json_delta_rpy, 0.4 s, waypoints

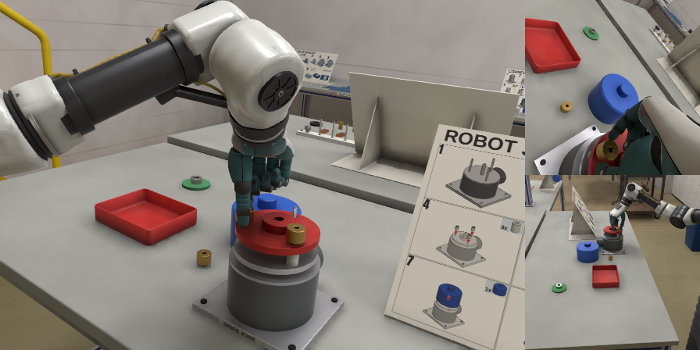R 496 -584 151, 0 -1 -100, 86 52 0, 17, tips 15 24 124, 15 70 125, 7 42 72, -10 41 64, -21 39 58. Base. Camera 79 -900 387, 77 54 -33, 60 -80 8

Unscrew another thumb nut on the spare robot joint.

{"arm": {"position": {"x": -0.9, "y": 1.6, "z": -0.7}, "rotation": {"roll": 0.3, "pitch": 0.0, "yaw": -35.5}, "thumb": {"thumb_x": 0.4, "thumb_y": -0.1, "thumb_z": 0.0}, "index": {"index_x": 0.0, "index_y": -0.6, "index_z": -0.1}, "middle": {"middle_x": 0.0, "middle_y": 1.8, "middle_z": 1.9}, "ring": {"ring_x": 0.0, "ring_y": -0.1, "ring_z": 1.1}, "little": {"little_x": 0.1, "little_y": 0.0, "little_z": 1.3}}, "base": {"forward": -0.1, "left": 0.1, "turn_left": 0.0}}
